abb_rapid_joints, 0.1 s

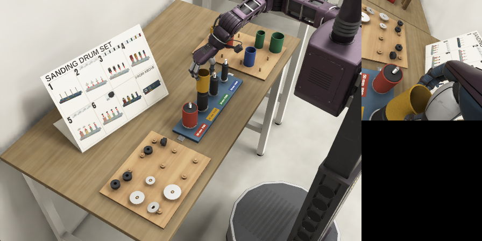R joints 85 15 -87 108 68 -61 32, 420 143 183, 0 1 -100, 42 91 1, 40, tips 13 12 105, 20 64 105, 5 65 105, -8 36 48, -18 35 44. Torso joints 730. Base. Camera -213 974 1107, 44 -50 -74, -75 -66 0
MoveAbsJ [85.3,14.7,-86.7,107.8,67.7,-60.6,31.9], vmax, fine, tool0;
g_MoveTo 39.9;
Set_thumb [13.0,12.0,104.6];
Set_index [20.1,64.5,105.2];
Set_middle [5.3,64.6,105.1];
Set_ring [-8.3,35.8,47.9];
Set_little [-18.5,35.2,43.7];
Set_torso [729.8];
Set_base [0.0,0.0,0.0];

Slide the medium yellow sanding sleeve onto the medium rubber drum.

MoveAbsJ [83.1,15.2,-87.8,107.9,65.1,-59.2,32.0], vmax, fine, tool0;
g_MoveTo 24.3;
Set_thumb [13.1,24.0,102.6];
Set_index [19.1,58.5,104.2];
Set_middle [5.3,60.5,104.2];
Set_ring [-8.3,35.8,46.9];
Set_little [-18.5,35.2,42.6];
Set_base [0.0,0.1,0.0];
